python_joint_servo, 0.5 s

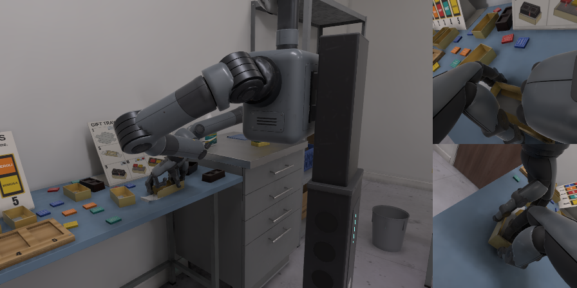R joints 51 48 -72 101 86 -42 -35, 506 -22 818, 0 3 -100, 6 100 3, 0, tips 17 40 122, 24 56 123, 6 55 124, -13 42 58. L joints 52 43 -86 112 26 -87 137, 509 61 825, 5 -21 -98, -72 -68 11, 90, tips 17 6 123, 28 -100 125, 6 -100 125, -13 -40 67. Torso joints 688. Base. Camera -266 852 1229, 54 -81 -21, -83 -55 -2
right.servo_j([0.882, 0.831, -1.251, 1.756, 1.498, -0.738, -0.609])
right.gripper.move(0.000)
right.move_thumb(0.017, 0.040, 0.122)
right.move_index(0.024, 0.056, 0.123)
right.move_middle(0.006, 0.055, 0.124)
right.move_ring(-0.013, 0.042, 0.058)
left.servo_j([0.908, 0.747, -1.501, 1.947, 0.448, -1.511, 2.394])
left.gripper.move(0.090)
left.move_thumb(0.017, 0.006, 0.123)
left.move_index(0.028, -0.100, 0.125)
left.move_middle(0.006, -0.100, 0.125)
left.move_ring(-0.013, -0.040, 0.067)
torso.move(0.688)
base.move(0.000, 0.000, 0.000)

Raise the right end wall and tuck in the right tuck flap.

right.servo_j([0.883, 0.827, -1.251, 1.752, 1.499, -0.738, -0.609])
right.move_thumb(0.018, 0.051, 0.118)
right.move_index(0.025, 0.055, 0.122)
right.move_middle(0.006, 0.049, 0.121)
right.move_ring(-0.013, 0.043, 0.057)
left.servo_j([0.905, 0.754, -1.492, 1.951, 0.465, -1.495, 2.384])
left.gripper.move(0.092)
left.move_thumb(0.017, 0.008, 0.123)
left.move_index(0.028, -0.102, 0.125)
left.move_middle(0.006, -0.099, 0.126)
